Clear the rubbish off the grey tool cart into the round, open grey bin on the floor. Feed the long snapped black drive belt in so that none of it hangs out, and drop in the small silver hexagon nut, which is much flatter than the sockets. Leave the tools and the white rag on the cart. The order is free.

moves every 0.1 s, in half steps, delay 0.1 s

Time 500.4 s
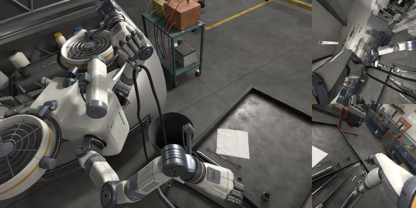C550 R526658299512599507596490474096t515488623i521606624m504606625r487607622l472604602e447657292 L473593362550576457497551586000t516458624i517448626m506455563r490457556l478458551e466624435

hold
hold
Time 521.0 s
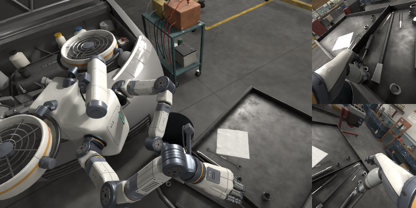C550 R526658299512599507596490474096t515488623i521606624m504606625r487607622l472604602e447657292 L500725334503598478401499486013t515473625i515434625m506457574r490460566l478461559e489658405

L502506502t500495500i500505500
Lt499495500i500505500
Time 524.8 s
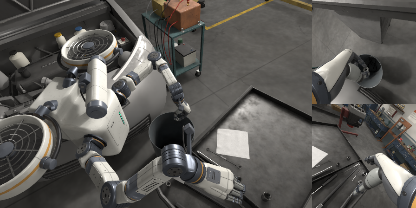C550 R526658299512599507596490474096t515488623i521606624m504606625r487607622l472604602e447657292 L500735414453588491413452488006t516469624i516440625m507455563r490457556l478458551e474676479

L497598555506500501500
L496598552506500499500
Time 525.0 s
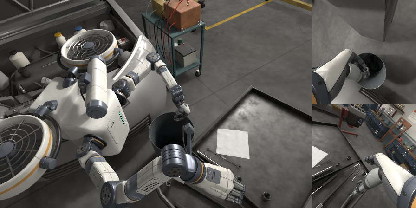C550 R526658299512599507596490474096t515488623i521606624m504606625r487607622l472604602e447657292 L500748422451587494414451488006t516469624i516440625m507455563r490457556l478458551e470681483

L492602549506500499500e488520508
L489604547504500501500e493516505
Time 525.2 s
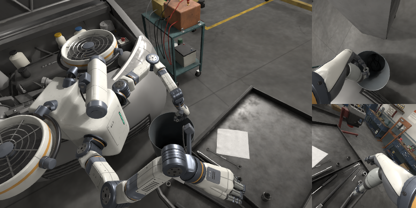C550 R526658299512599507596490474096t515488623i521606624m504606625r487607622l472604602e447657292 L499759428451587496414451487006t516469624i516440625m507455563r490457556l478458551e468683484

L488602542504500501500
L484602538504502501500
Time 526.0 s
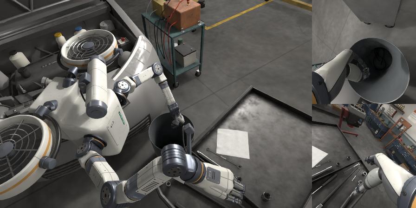C550 R526658299512599507596490474096t515488623i521606624m504606625r487607622l472604602e447657292 L492804444449586501415449485006t516469624i516440625m507455563r490457556l478458551e473698476

L483598533504500499500
L487578526504500499500
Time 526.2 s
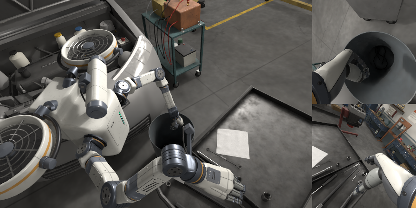C550 R526658299512599507596490474096t515488623i521606624m504606625r487607622l472604602e447657292 L490815448449586502415450484006t516469624i516440625m507455563r490457556l478458551e474705472

L490556518
L496528509
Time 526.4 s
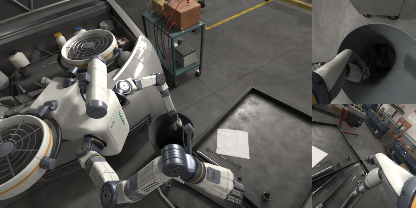C550 R526658299512599507596490474096t515488623i521606624m504606625r487607622l472604602e447657292 L488823451449586503415450484006t516469624i516440625m507455563r490457556l478458551e474709470

hold
L502500500t501489497i502511497
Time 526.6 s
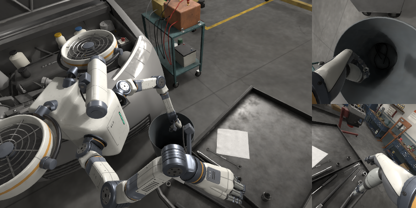C550 R526658299512599507596490474096t515488623i521606624m504606625r487607622l472604602e447657292 L488825451449586503415450484006t516469624i516440625m507455563r490457556l478458551e474710469

Lt500493498i501507498
Lt500496499i501504499
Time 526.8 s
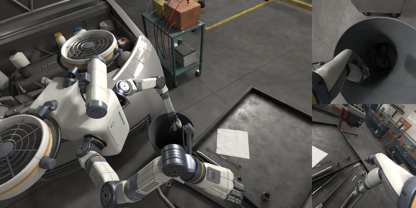C550 R526658299512599507596490474096t515488623i521606624m504606625r487607622l472604602e447657292 L488825451449586503415450484006t516469624i516440625m507455563r490457556l478458551e474710469

Lt500499500i500502500
Lt500501500i500499500
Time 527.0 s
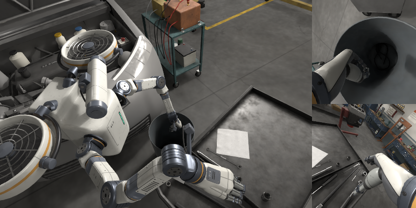C550 R526658299512599507596490474096t515488623i521606624m504606625r487607622l472604602e447657292 L488825451449586503415450484007t516470624i516439625m507455563r490457556l478458551e474710469

L502498500t500503500i499497500
Lt500505499i499496499
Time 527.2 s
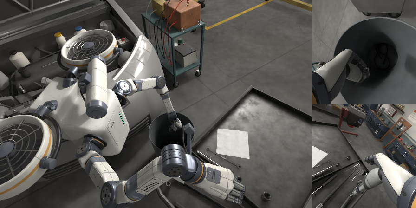C550 R526658299512599507596490474096t515488623i521606624m504606625r487607622l472604602e447657292 L488825451449586504415450484009t516471625i516438626m507455563r490457556l478458551e474710469

L502496500t500516499i500482499m500501505r500501502l501502502
Lt500515500i500483500m500501504r500502506l500501503
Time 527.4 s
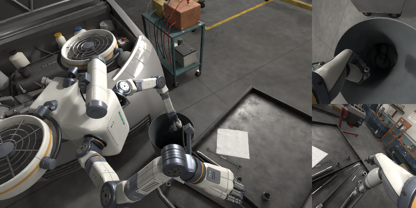C550 R526658299512599507596490474096t515488623i521606624m504606625r487607622l472604602e447657292 L488825451449586504415450484013t516473624i515436625m507455563r490457556l478458551e474710469

Lm500501509r500501505l501502506
L502494498t499504500r500501503l500501503
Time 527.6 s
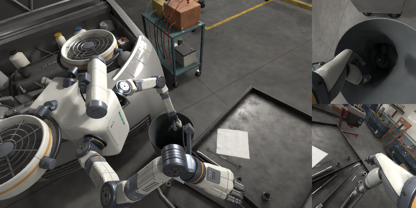C550 R526658299512599507596490474096t515488623i521606624m504606625r487607622l472604602e447657292 L489825451449586504415450484031t516485624i515422625m507456567r490459560l478459553e474710469

L503478493m499500506r500500502l501502503
L507456485r500500502l501501503
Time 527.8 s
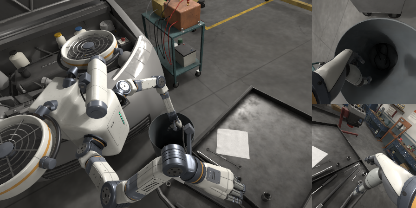C550 R526658299512599507596490474096t515488623i521606624m504606625r487607622l472604602e447657292 L489824451449586504415450484033t515487624i515420625m507457572r490459562l478460556e474708470

L512432478498500500500r500500502
L516416472496500501500m500500501r500500502e498442530
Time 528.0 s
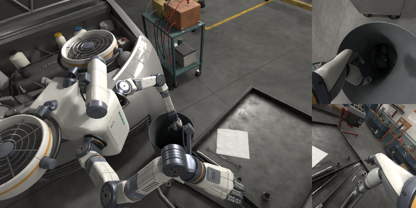C550 R526658299512599507596490474096t515488623i521606624m504606625r487607622l472604602e447657292 L490818449449586504415450484033t515487624i515420625m506457573r490459563l479461558e473704473

L516406469496500501500r500500502e497442528
L515404466496500499500l500500501e491450527
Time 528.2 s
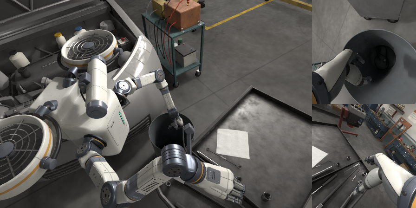C550 R526658299512599507596490474096t515488623i521606624m504606625r487607622l472604602e447657292 L492808446449586502415450485034t515487624i515420625m506457574r490459564l479461559e473698477

L515404466496500499500r500501501e487454526
L515404466496500501500r500501501
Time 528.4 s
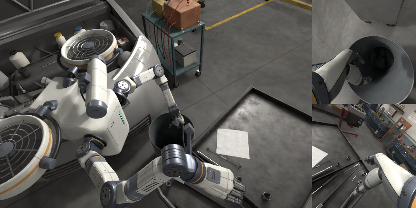C550 R526658299512599507596490474096t515488623i521606624m504606625r487607622l472604602e447657292 L494798442450587501414451485034t515487624i515420625m506457574r490459565l479461559e472693479

L517404467496498501500
L514410470496500501500
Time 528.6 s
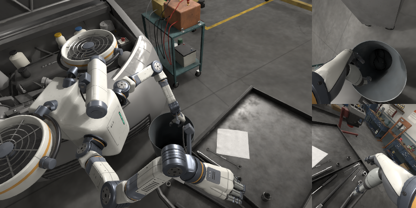C550 R526658299512599507596490474096t515488623i521606624m504606625r487607622l472604602e447657292 L495787439450587500414451486034t515487624i515420625m506457574r490460566l479461560e470689482

L511430476
L507452483498500502500
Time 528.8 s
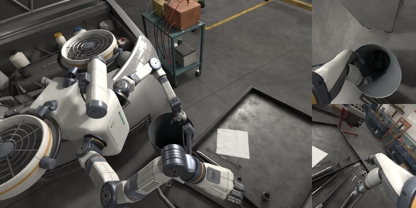C550 R526658299512599507596490474096t515488623i521606624m504606625r487607622l472604602e447657292 L497780436451587499414451486034t515487624i515420625m506457574r490460566l479461560e469687482

L504476491
L503492496
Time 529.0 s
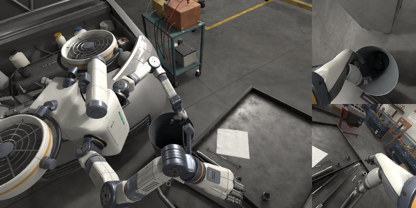C550 R526658299512599507596490474096t515488623i521606624m504606625r487607622l472604602e447657292 L497774434450587498414451487034t515487624i515420625m506457574r490460566l479461560e468686483

hold
hold
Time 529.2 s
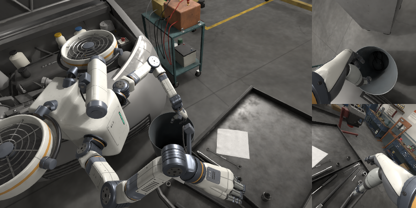C550 R526658299512599507596490474096t515488623i521606624m504606625r487607622l472604602e447657292 L498773434450587498414450487034t515487624i515420625m506457574r490460566l479461560e469686483

hold
hold
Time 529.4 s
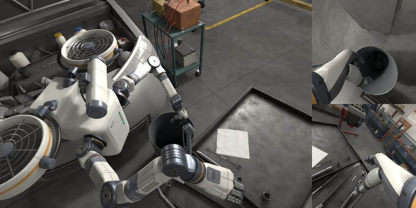C550 R526658299512599507596490474096t515488623i521606624m504606625r487607622l472604602e447657292 L498773434450587498414450487034t515487624i515420625m506457574r490460566l479461560e469686483

hold
hold
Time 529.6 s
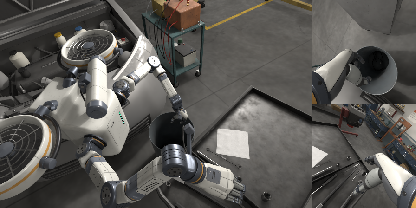C550 R526658299512599507596490474096t515488623i521606624m504606625r487607622l472604602e447657292 L498773434450587498414450487034t515487624i515420625m506457574r490460566l479461560e469686483

hold
hold
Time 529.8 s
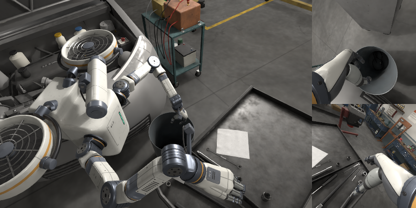C550 R526658299512599507596490474096t515488623i521606624m504606625r487607622l472604602e447657292 L498773434450587498414450487034t515487624i515420625m506457574r490460566l479461560e469686483

hold
hold
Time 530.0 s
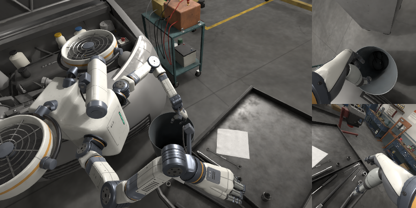C550 R526658299512599507596490474096t515488623i521606624m504606625r487607622l472604602e447657292 L498773434450587498414450487034t515487624i515420625m506457574r490460566l479461560e469686483

done
